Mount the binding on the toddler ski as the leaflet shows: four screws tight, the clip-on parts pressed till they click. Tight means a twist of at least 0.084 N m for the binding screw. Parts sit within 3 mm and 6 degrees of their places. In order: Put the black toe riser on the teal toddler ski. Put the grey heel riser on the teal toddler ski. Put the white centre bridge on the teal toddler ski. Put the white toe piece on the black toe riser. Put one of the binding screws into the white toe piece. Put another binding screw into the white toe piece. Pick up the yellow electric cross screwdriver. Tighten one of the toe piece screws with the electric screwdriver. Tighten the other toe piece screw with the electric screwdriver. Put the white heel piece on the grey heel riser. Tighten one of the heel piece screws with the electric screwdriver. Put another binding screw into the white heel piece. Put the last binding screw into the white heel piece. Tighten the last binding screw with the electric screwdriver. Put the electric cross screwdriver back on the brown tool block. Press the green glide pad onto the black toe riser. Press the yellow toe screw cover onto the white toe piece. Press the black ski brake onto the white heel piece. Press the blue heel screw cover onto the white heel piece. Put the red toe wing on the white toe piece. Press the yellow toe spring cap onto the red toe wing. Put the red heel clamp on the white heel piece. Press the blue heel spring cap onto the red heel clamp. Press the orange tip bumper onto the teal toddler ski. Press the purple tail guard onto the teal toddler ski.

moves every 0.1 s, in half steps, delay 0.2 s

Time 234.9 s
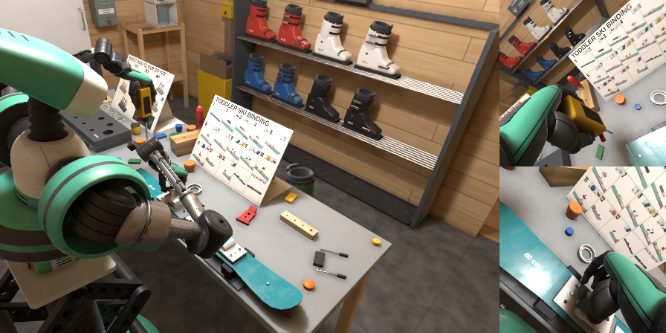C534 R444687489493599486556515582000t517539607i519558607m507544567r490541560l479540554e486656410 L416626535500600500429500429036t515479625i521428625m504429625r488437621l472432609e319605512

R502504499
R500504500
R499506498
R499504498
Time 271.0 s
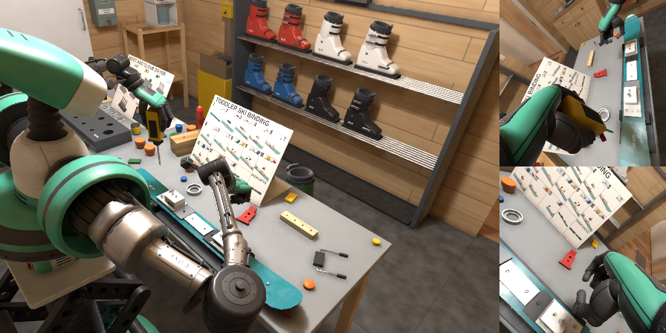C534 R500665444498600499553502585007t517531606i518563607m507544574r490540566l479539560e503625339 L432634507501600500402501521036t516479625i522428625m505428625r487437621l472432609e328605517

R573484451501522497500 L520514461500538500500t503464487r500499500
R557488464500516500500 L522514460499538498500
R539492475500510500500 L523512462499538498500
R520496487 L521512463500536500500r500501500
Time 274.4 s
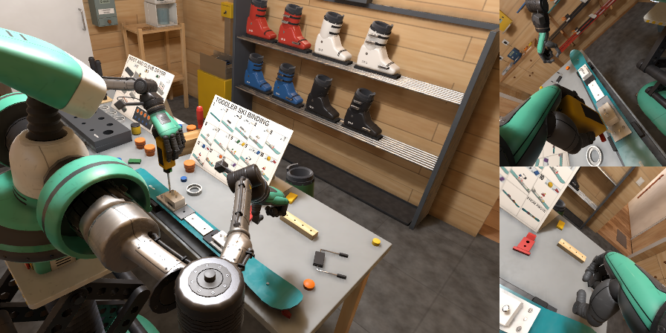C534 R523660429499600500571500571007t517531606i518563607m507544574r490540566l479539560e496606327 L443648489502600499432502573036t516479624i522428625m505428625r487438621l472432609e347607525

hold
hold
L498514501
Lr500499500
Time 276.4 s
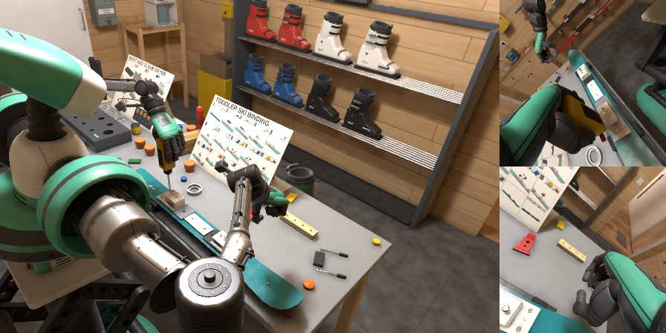C534 R523660429500600500571500571007t517531606i518563607m507544574r490540566l479539560e496606327 L443650489502600499433502574036t516479624i522428625m504428625r488438621l472432609e347608525

Lt492464488r500503499
Lt488464488i502524493m501505499
Lt485464487
L502498499500500500500t483464487i502525492r500499501
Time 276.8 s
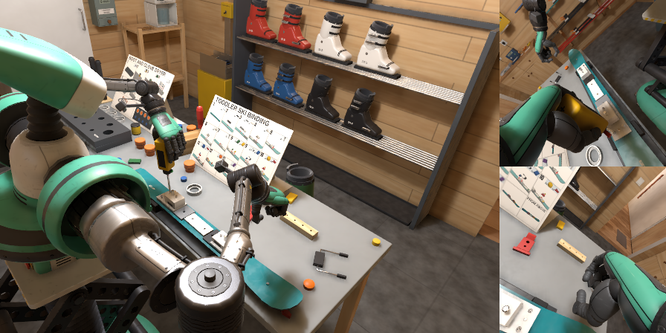C534 R523660429500600500571500571007t517531606i518563607m507544574r490540566l479539560e496606327 L443650490502600499432502574033t528478624i518428625m504433624r488438620l472432609e347608525

Lt482464487
L502500499500504500500t481464486r500498501
hold
hold
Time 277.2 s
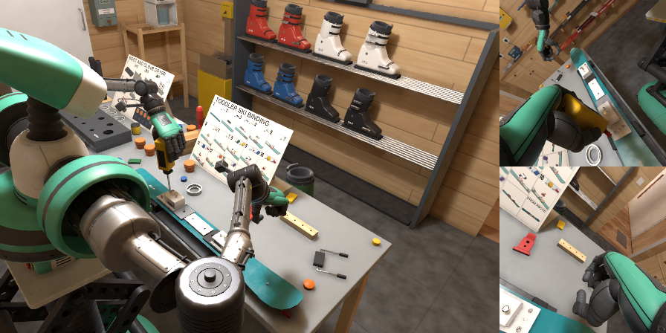C534 R523661429499600500571500571007t517531606i518563607m507544574r490540566l479539560e496606327 L443650490502600499430502572033t528479624i519428625m504433625r488438621l472432609e346608525

L500500500500492500500
L500500500500478500500
L500498500502472499500t482464486i502525492m501506498
L500498500502472499500
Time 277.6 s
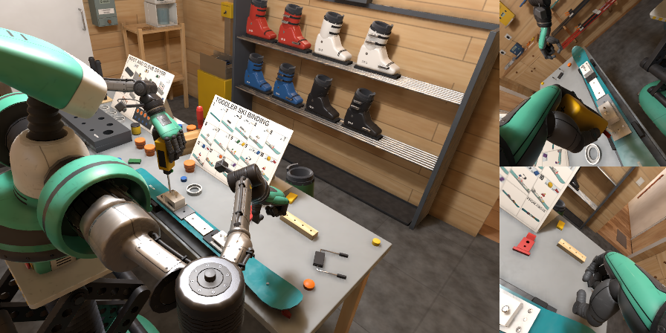C534 R523660429499600500571500571007t517531606i518563607m507544574r490540566l479539560e496606327 L443650490501600499426502568034t525479624i519427625m504432625r488437621l472432609e346608524

L500498500499470498500
L501498502499470498500t488464486i501524493m501510497
L500496500500470500500
L500496500500472500500t492465487i500523493r500504499
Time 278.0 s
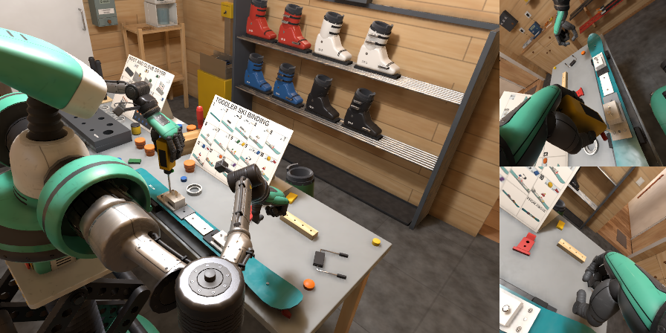C534 R523660429499600500571500571007t517531606i518563607m507544574r490540566l479539560e496606327 L443650490502600499412502548036t516479624i521427625m505429626r488435622l472432609e342607523

L500496500500484500500
Li498521494m500513496r500501499
Lt498465488r500498500
hold
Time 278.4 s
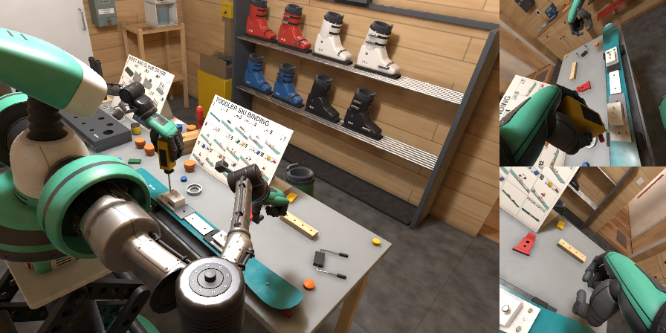C534 R523660429499600500571500571007t517531606i518563607m507544574r490540566l479539560e496606327 L443650490502600499405502532036t510478624i524428625m506427626r487437621l472432609e340607523

Lt499465488r500502500
L500492500501496502500
L500490500501490502500t500465488r500501500
L500490500500486500500t501465488i498521494r500498500
L500488500502482499500t503464488r500497500
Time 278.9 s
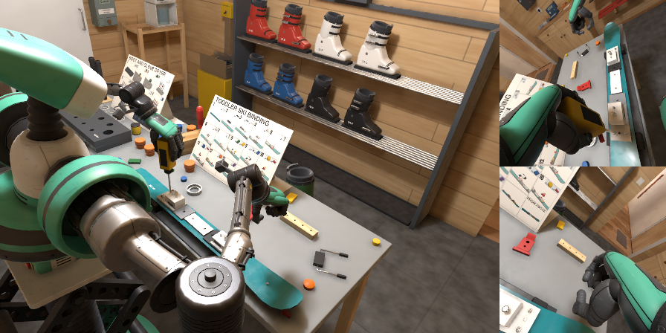C534 R523660429499600500571500571007t517531606i518563607m507544574r490540566l479539560e496606327 L443650490502600500405502530036t509479624i523429625m506427626r487437621l472432609e340607523

L499488498502480499500t505464488r501500500e499486498
L499490498501480502500t508465488m499514495r501504499
L499496498499486503500
Lt511465488m498515495
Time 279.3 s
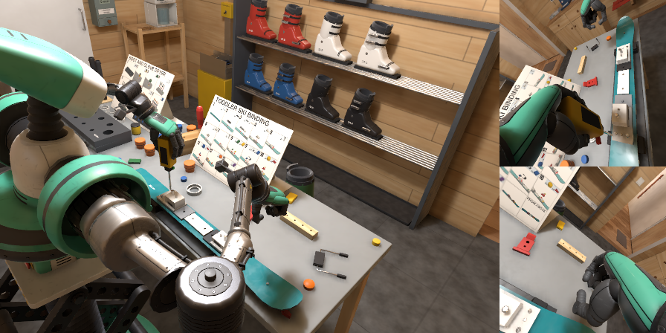C534 R523660429500600500571500571007t517531606i518563607m507544574r490540566l479539560e496606327 L443648490503600500401503517035t505478623i523430625m507427626r487435621l472432609e339605522

L500498500500500500500t511464488r500501500
hold
L499496498t509464487i498521493r500499500
L499482498r500497500
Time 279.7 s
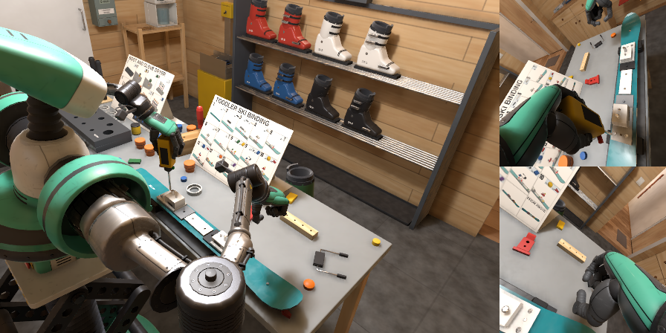C534 R523661429499600500571500571007t517531606i518563607m507544574r490540566l479539560e496606327 L443648490502600500401502512036t510479624i522429625m505427626r488437621l472432609e340604523

L499470498500502500500
L499470498500512500500r500500501
L495480496500524500500r500502500
L494488494500532500500
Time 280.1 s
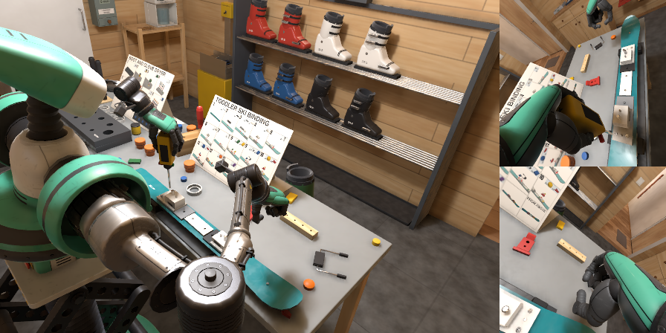C534 R523660429499600500571500571007t517531606i518563607m507544574r490540566l479539560e496606327 L443644490502600500401502514036t513479624i521428625m505428626r488436621l472432609e340604522

L493494493500534500500t506464488i499523493r500497500
L493496493500536500500
L493496493500538500500r500498500
L493496493500538500500t506464487m500513496r500503499
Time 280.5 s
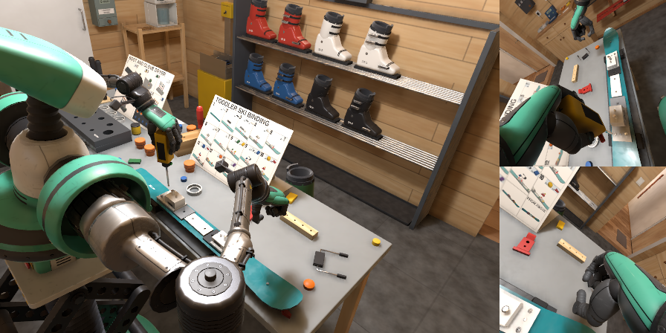C534 R523660429499600500571500571007t517531606i518563607m507544574r490540566l479539560e496606327 L442642488502600500407502536036t514479624i521428625m505428626r487437621l472432609e340604523

L491496494500538500500
L491496494500538500500
L493496493500538500500r500499501
L493496493500538500500e518498505
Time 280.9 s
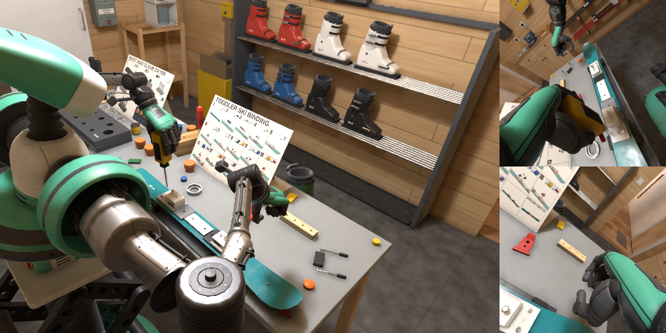C534 R523661429499600500571500571007t517531606i518563607m507544574r490540566l479539560e496606327 L440642487502600500420502560036t515479624i521428625m504428626r487438620l472432609e341605523

L493496493500536500500e519494504
L493496493500536500500r500497501
L493496493501538502500
L493496493499538503500
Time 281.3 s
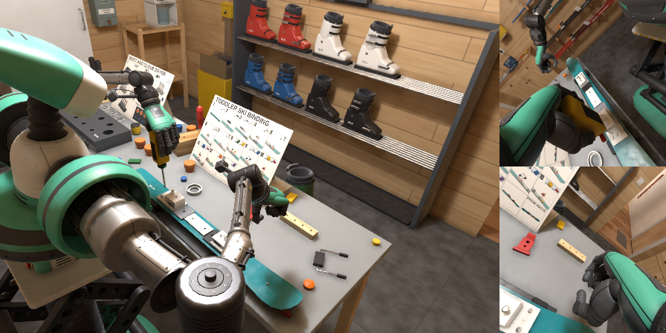C534 R523660429499600500571500571007t517531606i518563607m507544574r490540566l479539560e496606327 L439642486502600499440502580036t515479624i521428625m504429626r487437621l472432609e345605524

L493496493498536501500r500500499
L493496493500536500500
L493498493500532500500t504464487r501503499
L496508493500522500500
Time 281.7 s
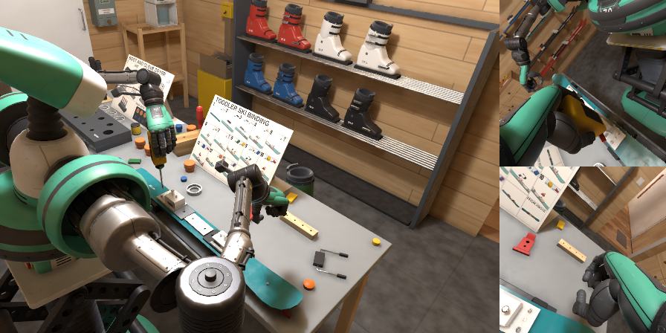C534 R523661429499600500571500571007t517531606i518563607m507544574r490540566l479539560e496606327 L437641484501600498463502593036t516479624i521428625m504429626r487436621l472432609e351606525

L497518495500512500500
L497514499501506502500
hold
L500498500500500500500
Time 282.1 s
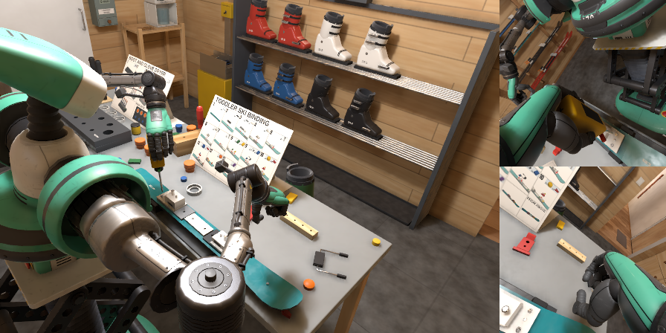C534 R523661429499600500571500571007t517531606i518563607m507544574r490540566l479539560e496606327 L437644483501600498477502597036t516479624i521428625m504429626r488437621l472432609e354607526

hold
hold
L501506502498500501500
L500514504497500502500
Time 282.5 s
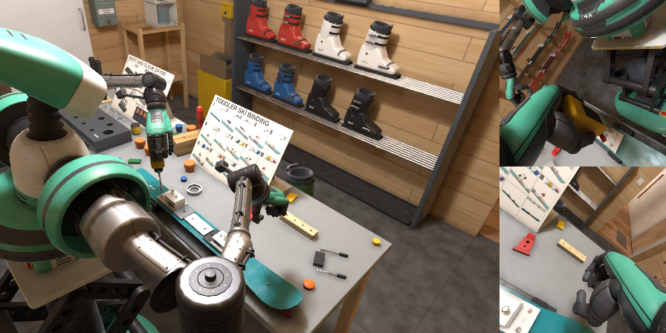C534 R523660429499600500571500571007t517531606i518563607m507544574r490540566l479539560e496606327 L436644483501600498478502597036t516479624i521428625m504429626r488437621l472432609e355608526

L500514504
L501508502e496494500
Lt502464487r500501500e500494500
L499498498
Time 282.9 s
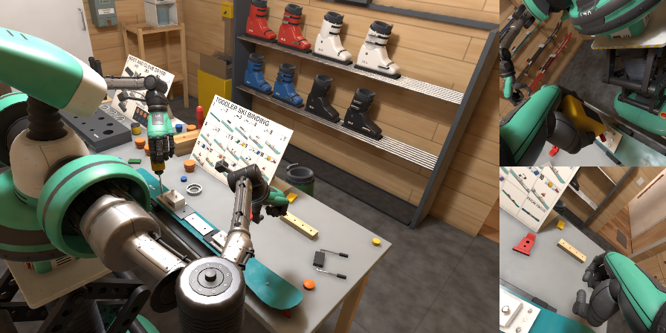C534 R523661429499600500571500571007t517531606i518563607m507544574r490540566l479539560e496606327 L437647484500600497478503597036t516479624i521428625m504429626r488437621l472432609e355609526

hold
hold
hold
L500504500
L499510498
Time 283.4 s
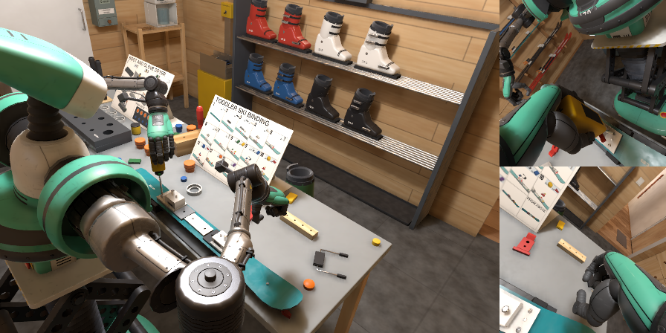C534 R523660429499600500571500571007t517531606i518563607m507544574r490540566l479539560e496606327 L437647484500600497478503597036t515479624i521428625m504429626r488436621l472432609e355608526

L499512498
L498514501
hold
hold
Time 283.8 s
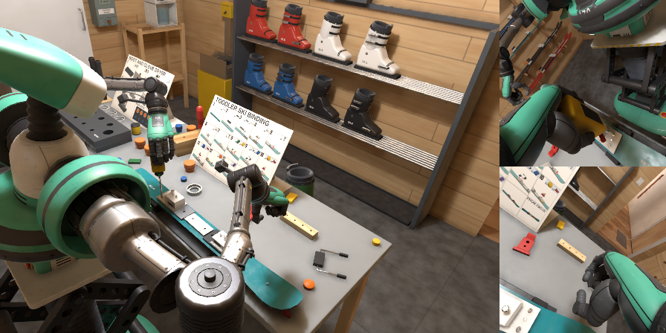C534 R523660429500600500571500571007t517531606i518563607m507544574r490540566l479539560e496606327 L437648484500600497478503597036t515479624i521428625m504429626r488436621l472432609e355609526

hold
L500512500
hold
hold
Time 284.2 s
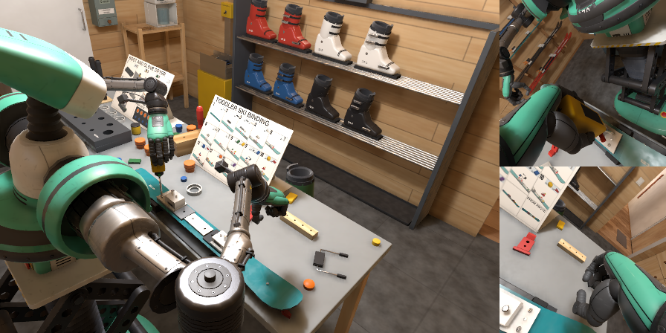C534 R523661429499600500571500571007t517531606i518563607m507544574r490540566l479539560e496606327 L437648484500600497478503597036t515479624i521428625m504429626r488436621l472432609e354609526

L498512501500502500500
hold
hold
L500512500499502503500
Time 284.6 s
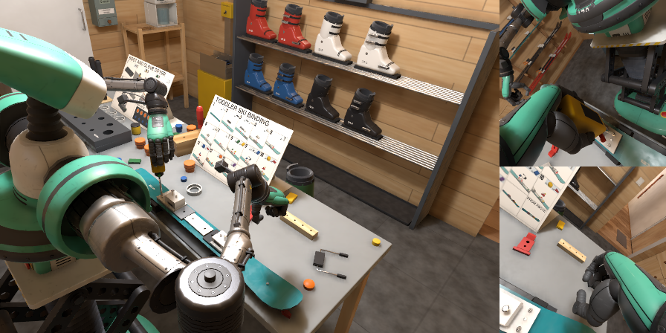C534 R523660429499600500571500571007t517531606i518563607m507544574r490540566l479539560e496606327 L437648484500600497478503598036t515479624i521428625m504429626r488436621l472432609e354609526

hold
L501512502
hold
L498512501
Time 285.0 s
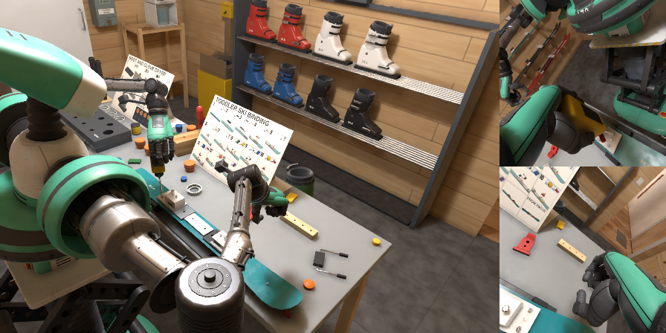C534 R523660429500600500571500571007t517531606i518563607m507544574r490540566l479539560e496606327 L437649484500600497479503598036t515479624i521428625m504429626r488436621l472432609e355609526

hold
L498512501
L500512500
L500512500
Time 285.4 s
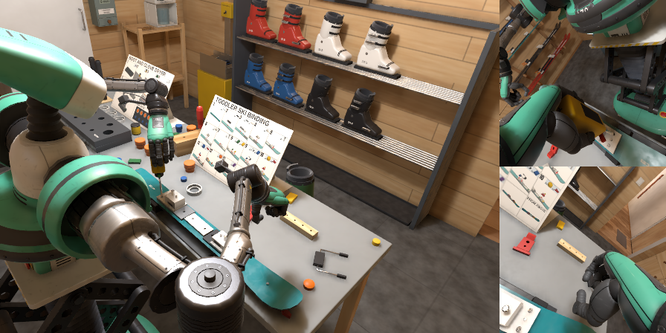C534 R523660429500600500571500571007t517531606i518563607m507544574r490540566l479539560e496606327 L437649484500600497479503598036t515479624i521428625m504429626r488436621l472432609e355609526

hold
L498512501500502500500
L498512501
hold
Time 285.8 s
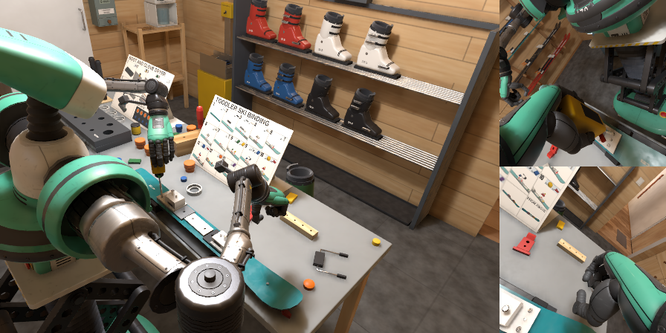C534 R523660429499600500571500571007t517531606i518563607m507544574r490540566l479539560e496606327 L437649484500600497479503598036t515479624i521428625m504429626r488436621l472432609e355609526

L500512500
L500512500t504464488r501500500
L500512500
hold
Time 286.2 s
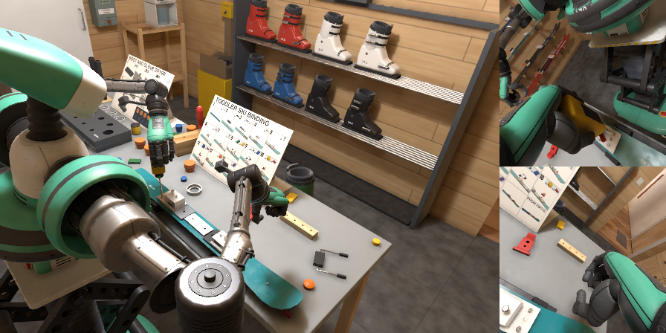C534 R523660429499600500571500571007t517531606i518563607m507544574r490540566l479539560e496606327 L437650484500600497480503598036t516479624i521428625m504429626r488437621l472432609e355609526

L498514501
Lt498464487r500499500
L497512499498504501500
L497512499t491464487i501524492m501507497r499501500
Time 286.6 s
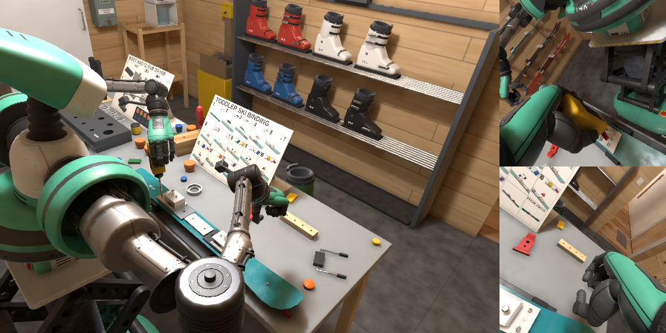C534 R523660429499600500571500571007t517531606i518563607m507544574r490540566l479539560e496606327 L437650484500600497479503598035t523479624i520428625m504432625r488437621l472432609e355609526

L500498500500500500500t487464487m501506498r500502499
Lt484464487m501505498
Lt483464487i502525492r500499500
Lt482464487r499500500
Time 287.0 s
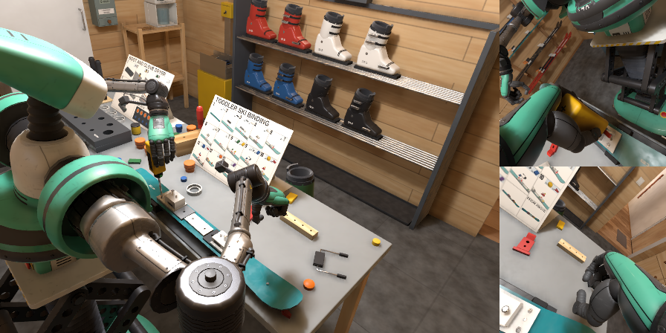C534 R523661429499600500571500571007t517531606i518563607m507544574r490540566l479539560e496606327 L437650484500600497477503597034t527479624i519428625m504433624r488438621l472432609e355610526

hold
L500500500500504500500
L500498500500494500500
L500498500500480500500
L500498500499474498500t483463486i502524493r501500500
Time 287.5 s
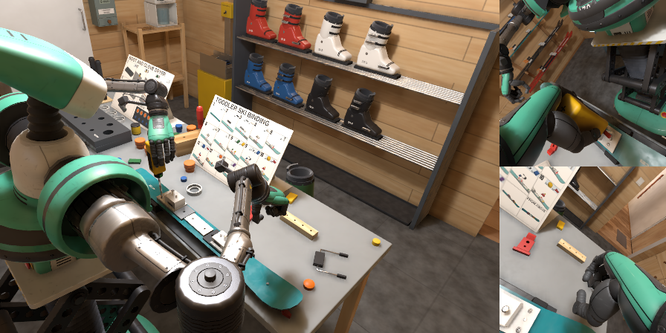C534 R523660429500600500571500571007t517531606i518563607m507544574r490540566l479539560e496606327 L437650484500600497475503597034t526479624i519428625m504433624r487438620l472432609e354610526

L500498500501472497500
L502498499500472500500
L502498499500472500500
L503496501500470500500t490464486i499523493m501511496r500502499
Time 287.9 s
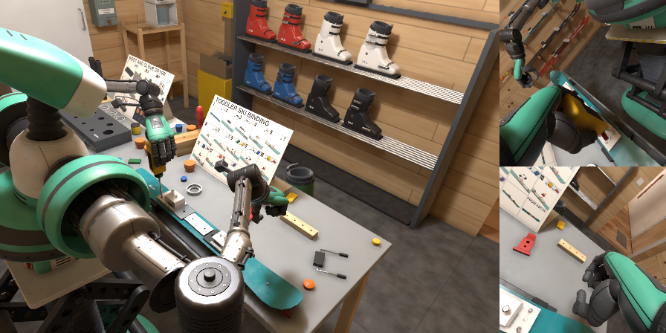C534 R523660429500600500571500571007t517531606i518563607m507544574r490540566l479539560e496606327 L437650484501600497455503589036t519479624i522427625m504430625r488437621l472432609e349609525

L500496500500472500500
L500494500500482500500
Lt497465488i499521494
hold
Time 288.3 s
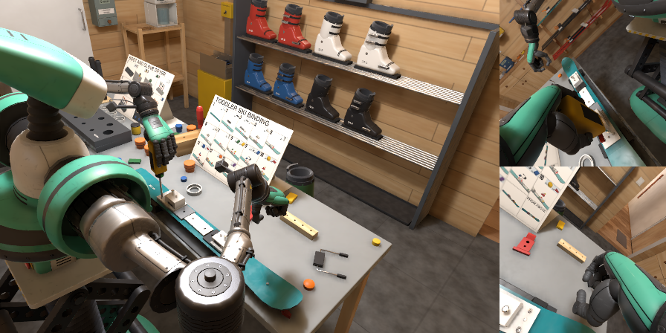C534 R523660429499600500571500571007t517531606i518563607m507544574r490540566l479539560e496606327 L437650484501600497437503577036t510478624i523428625m506427625r488437620l472432609e343609524

Lt500465488
L500494500502502499500
L500492500502498499500t502465488r500503500
L500490500502492499500
L500490500500486500500
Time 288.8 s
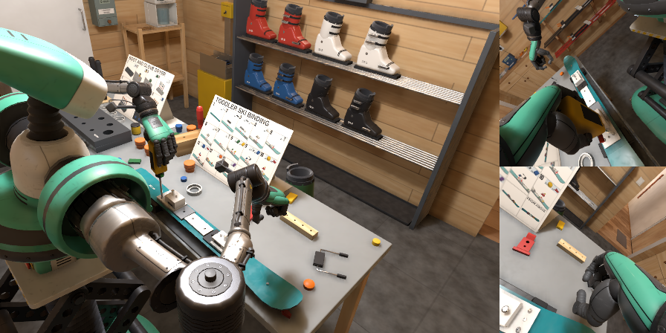C534 R523660429499600500571500571007t517531606i518563607m507544574r490540566l479539560e496606327 L437650484501600497435503576036t510479624i523429625m506427625r488437620l472432609e342609524

L499488498500484500500t504465488m499514496r500497501
L497488499502480499500e482488495
L497492499502480499500t509465489
L499496498500488500500t511465489i497519494r500501499
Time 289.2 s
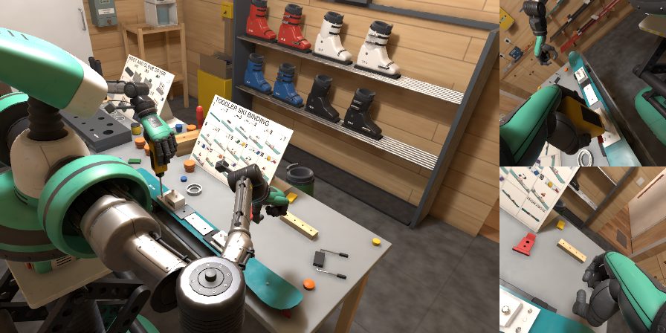C534 R523660429499600500571500571007t517531606i518563607m507544574r490540566l479539560e496606327 L437649484502600497428503570035t507478623i524430625m506427626r487438621l472432609e340609523

hold
Lt511465488i497520494r500502499
hold
hold
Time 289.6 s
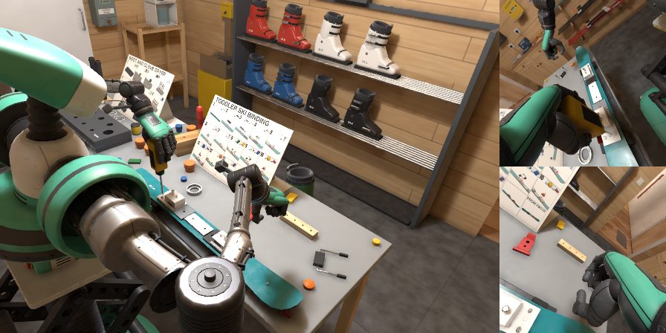C534 R523660429499600500571500571007t517531606i518563607m507544574r490540566l479539560e496606327 L437648484502600498422503563036t509479624i523429625m506427626r487437621l472432609e338607522

hold
L499498498500498500500i499522493r500499500
hold
Lt507464488
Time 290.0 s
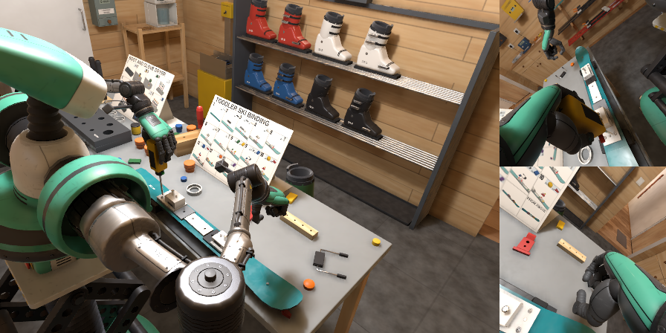C534 R523660429499600500571500571007t517531606i518563607m507544574r490540566l479539560e496606327 L437648484502600498422503563036t513479624i522428625m505428626r487438620l472432609e338607522

hold
Lr501501500
hold
L500492500
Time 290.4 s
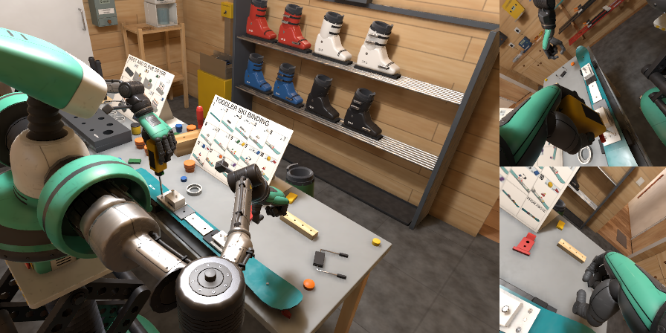C534 R523660429499600500571500571007t517531606i518563607m507544574r490540566l479539560e496606327 L437648484502600498422503562036t514479624i523428625m505428626r487438620l472432609e338607522

L500478500
L500470507500496500500t506463487m499512496
L500472522500484500500
L499482536500472500500
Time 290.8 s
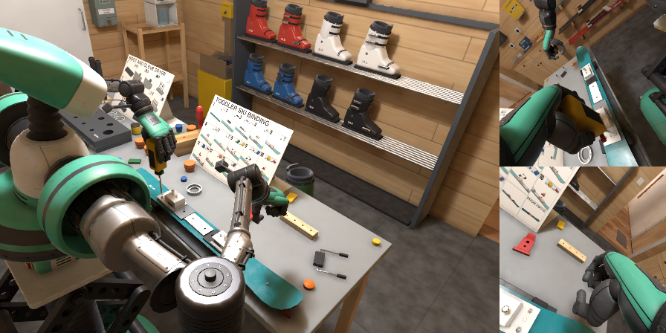C534 R523661429499600500571500571007t517531606i518563607m507544574r490540566l479539560e496606327 L437646484502600498422503562036t515479624i523428625m505429626r488438620l472432609e338607522

L499492543500466500500r500499501
L499496548500462500500
L501496549500462500500
L501496549500462500500t504463487r499497501
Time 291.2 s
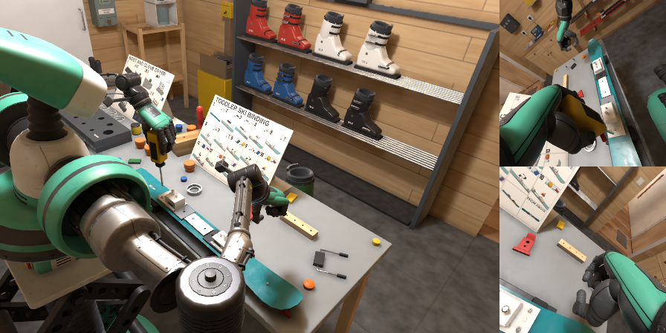C534 R523660429499600500571500571007t517531606i518563607m507544574r490540566l479539560e496606327 L437643490502600498412503548036t516479624i522428625m505429626r488439620l472432609e335606521

L502496548500462500500
L499496548502462499500
L499494548502462499500
L499496548501462502500
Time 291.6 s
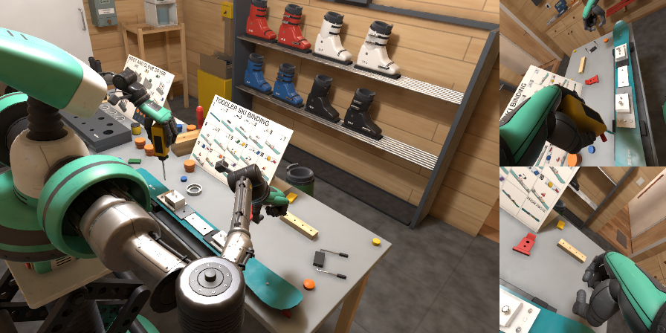C534 R523660429499600500571500571007t517531606i518563607m507544574r490540566l479539560e496606327 L437643501503600498402503522036t516479624i522428625m505429626r487436622l472432609e331607519

L502496548501462502500r500501499
L502496548500462500500
L501496547502462499500
L499496548502462499500r501502499
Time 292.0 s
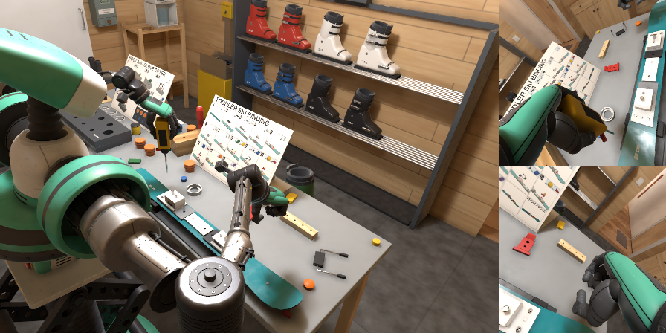C534 R523660429499600500571500571007t517531606i518563607m507544574r490540566l479539560e496606327 L438642511503600499400503494036t516479624i522428625m505429626r487436622l472432609e329607518

L499496548500462500500e507492503
L499494548500462500500e509490504
L502494548503462501500
L502496548503462501500
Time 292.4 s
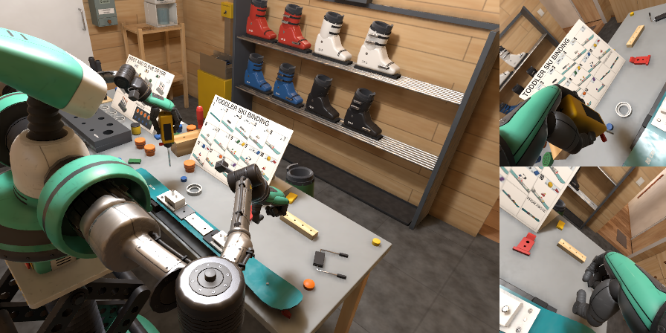C534 R523660429499600500571500571007t517531606i518563607m507544574r490540566l479539560e496606327 L438642521503600500406503467036t516479624i522428625m505429626r488437620l472432609e329606518

L501496547500462500500
L499496548500462500500
L499496548500462500500
L501496547501462502500
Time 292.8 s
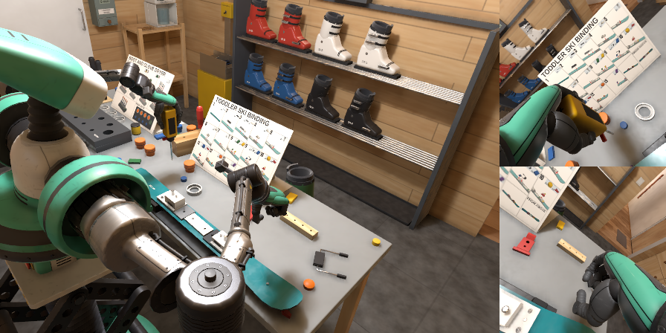C534 R523660429499600500571500571007t517531606i518563607m507544574r490540566l479539560e496606327 L438642532503600501419503442036t516479624i522428625m505429626r488437620l472432609e332605520

L501496547501462502500
L502496548503462501500
L502496548502462499500
L501494547500462500500
